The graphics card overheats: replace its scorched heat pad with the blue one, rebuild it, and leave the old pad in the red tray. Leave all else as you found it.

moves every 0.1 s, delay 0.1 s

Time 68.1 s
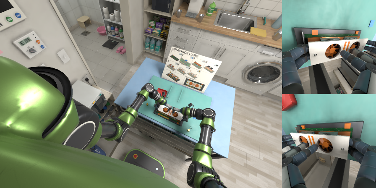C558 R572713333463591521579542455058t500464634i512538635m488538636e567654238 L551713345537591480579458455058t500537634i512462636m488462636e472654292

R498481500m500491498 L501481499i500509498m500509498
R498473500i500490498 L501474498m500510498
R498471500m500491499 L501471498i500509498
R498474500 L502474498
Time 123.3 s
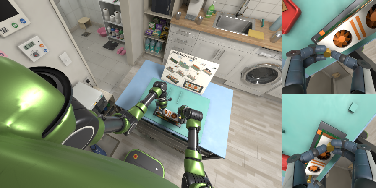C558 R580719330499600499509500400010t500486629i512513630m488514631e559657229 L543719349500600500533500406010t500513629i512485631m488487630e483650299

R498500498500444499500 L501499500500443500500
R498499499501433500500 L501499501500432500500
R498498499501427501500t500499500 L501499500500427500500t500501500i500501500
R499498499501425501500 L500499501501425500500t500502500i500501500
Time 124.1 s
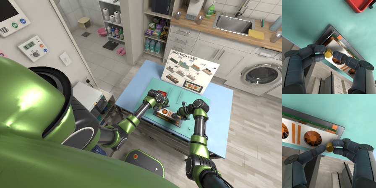C558 R579719329501600501600499508014t500484628i512515630m488515630e568651249 L544719350499600499595502532016t500517629i512484630m488484630e469656281

R499499498499484501500t500504501i500496501m500496501 L501499500502484499500
R499499499499517500500t500504501i500501500m500501500 L500499499501516500500t500495500i500499500m500505500
R500500500499543500500t500501499i500498499m500498499 L500500497501542500500t500499499i500502499m500501499
R500500500499561500500t500504497i500495497m500495497 L500500497500560500500t500496497i500505498m500503498
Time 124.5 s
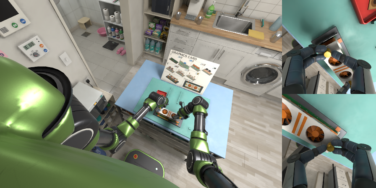C558 R579719329500600500600500504010t500487630i512514631m488515631e568651249 L544719350499600500596501529010t500513630i512485631m488488631e469656281

R500500501500569500500t500507494i500492496m500491495 L500499497500570499500t500493495i500508497m500505497
R500499500500574500500t500509494 L500499498499574499500t500491494i500508496m500506497
R500499500501575500500 L500498498499575499500
R501498500501573500500m500493497 L499498498499573499500t500491495
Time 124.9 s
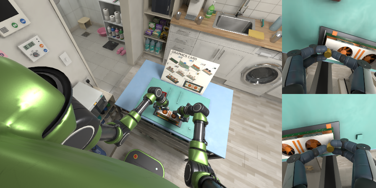C558 R579719330500600498570499428007t500488628i512511630m488512630e563655236 L544719349499600501585501448007t500512628i512487630m488489630e475654290

R501498500502570499500 L499498498499570499500
R501498500502556499500t500504498i500497499m500497499 L499498498499556499500t500496498i500504499m500502499
R500498500503537499500t500499500i500501500m500501500 L499498498499536500500t500501500i500500501m500500501
R499499500502506500500t500498500i500502500m500502500 L500498499500506501500t500502500i500499500m500498500
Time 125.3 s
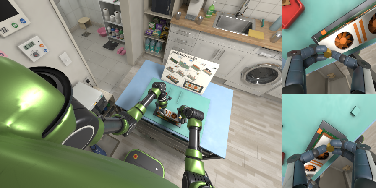C558 R580719330500600499508499400008t500487628i512512630m488513630e559656229 L543719349501600500532500405008t500513629i512486631m488488630e483650299

R499499499501475500500t500497500i500503500m500503500 L501499499500475501500t500503500i500498500m500497500
R498499499500451500500 L501500500501450501500t500503500i500498499
R498499498500437500500t500498500 L501499500500435500500t500502500i500498499
R498499499501429500500 L501499500500429500500m500499499
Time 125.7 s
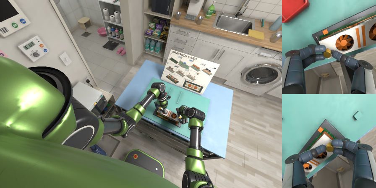C558 R579719330500600499549499413014t500484629i512515630m488516631e561656233 L544719349499600500569501428014t500516629i512484631m488485630e478652294

R498499499501426501500 L500499501500425500500
R499498499501425501500 L500499501501425500500
R499498498500428501500 L500499501502428499500
R499498498499433501500t500502501i500497500m500497500 L501499501502433499500t500498501i500503501m500502501
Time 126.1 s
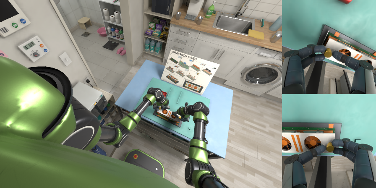C558 R579719329501600501598499481015t500484629i512515630m488516631e566653245 L544719350498600499600502506015t500516629i512483630m488484630e471656284

R499499498499450501500t500504501i500496500m500495500 L501498501502450498500t500496501i500504501m500504501
R499499498499471501500i500496500 L501498501502471498500i500505500
R499499499499504500500t500505500i500501500m500501500 L500499500502504499500i500501500m500505500
R499499500499533499500t500501499i500499499m500499499 L500500498501533500500t500498499i500502499m500501500
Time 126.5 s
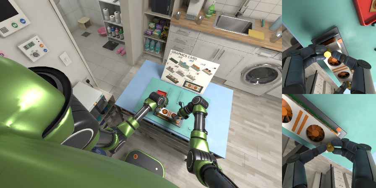C558 R579719329500600501598500522010t500487630i512513631m488514631e568650252 L544719350500600500589500545010t500513630i512485631m488487631e468656280

R500500500499555499500t500504497i500496498m500496498 L500500498501555500500t500495497i500505498m500503498
R500500500500567500500t500507495i500493497m500492496 L500499498500567500500t500492494i500508496m500505497
R500499500500573501500t500508495i500493497m500492496 L500499498500573499500t500491494i500508496m500505497
R501499500501575500500t500508495 L499498498499575499500t500491494m500505497
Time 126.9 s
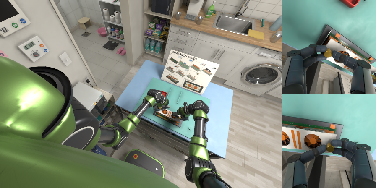C558 R579719330501600499588499453008t500487629i512512630m488513630e565654241 L544719349499600501597501476008t500512629i512487631m488489630e473655286

R501499500501574500500t500509495i500494497m500493497 L499498498499574499500t500491495i500508496m500505497
R501499500502571499500 L499498498499571499500
R501498500502562500500 L499498498499562500500m500505498
R500498500502540500500 L499497498499540500500
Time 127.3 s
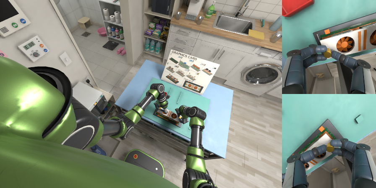C558 R580719330500600498524498403007t500488629i512511630m488512630e560656231 L544720349501600501547501412007t500512629i512487631m488489629e481651297

R500498500502520500500 L500497499499520501500
hold
Rt500506496i500495498m500494497
Rt500505497i500496498
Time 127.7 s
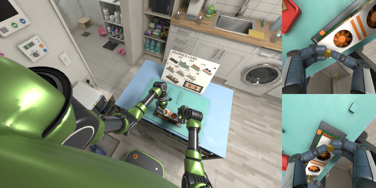C558 R580719330499600500507500400007t500488629i512512630m488512630e559657229 L543719349500600500531500405007t500512629i512487631m488489630e483649299

hold
Ri500496498m500495497
Rt500504498i500497499m500497498 L500498499500500500500t500495497i500506497m500504498
R500499499500504499500t500501500i500499500m500499500 L500498499500503500500t500499499i500501499m500501499
R500499499500500500500t500499500i500501500m500501500 L500498499500500500500t500501500i500499500m500499500
R499499499500481500500t500497500i500502500m500502500 L501498499500481500500t500502500i500498500m500498500
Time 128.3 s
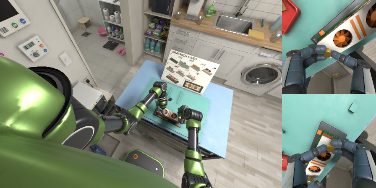C558 R580719330500600500505500400009t500487629i512512631m488514631e559657229 L543719349501600500529500404009t500513629i512485631m488488630e484649300

R499500498500459500500t500496499i500504499m500503499 L502499500501458501500t500503500i500497500m500497500
R498500498500441500500 L501499500501440501500t500503500m500497500
R498499498500431500500m500502500 L501499500500431500500
R498498499500426501500i500501500 L500499500500427499500i500500499
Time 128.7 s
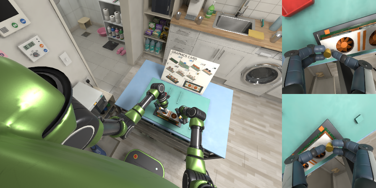C558 R580719330501600499559499420016t500483629i512516630m488516630e562656234 L544719349499600501578501437015t500516629i512483631m488484630e477653293

R498499499500425501500 L500500501500426499500
R499499499500427501500t500500501i500500501 L500500501501427499500t500501500i500501500
R499499498500430501500t500499501 L500499501501430500500m500499500
R499498497499442501500t500504501i500496501m500495500 L500498501502443499500t500495500i500505500m500505500
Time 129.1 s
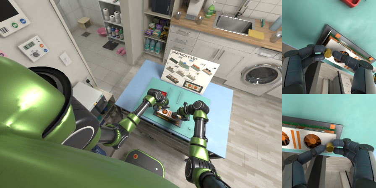C558 R579719330501600501600499493017t500483629i512516630m488516630e567652247 L544719350499600499598502519016t500517629i512483631m488484630e470656282

R499498497499461501500i500495500 L501498501502462499500t500495500i500505500
R499499498499491501500t500505500i500495500m500495500 L500499499502491499500i500505500
R500500499499523500500t500505500i500500499m500501500 L500500498501522500500t500500499i500501500m500501500
R500500500499547500500t500501499i500498499m500498499 L499500497500547500500t500498498i500503498m500502498
